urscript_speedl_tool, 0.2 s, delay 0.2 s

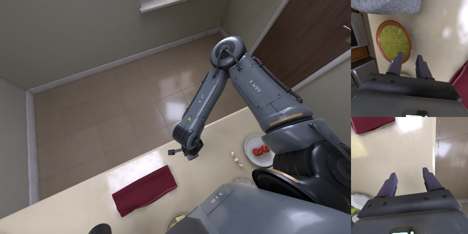R 66 716 77, 0 100 0, -40 0 92, 68. L -165 740 -356, 13 91 -40, -29 42 86, 37. Base. Camera 839, 0 93 36, 100 0 0

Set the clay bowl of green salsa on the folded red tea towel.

speedl(in_tool([0.000, 0.000, 0.000, 0.00, 0.00, 0.00]), a=5) # right
rq_move(63) # right
speedl(in_tool([0.000, 0.000, 0.000, 0.00, 0.00, 0.00]), a=5) # left
rq_move(156) # left
set_base([0.000, 0.000, 0.00])
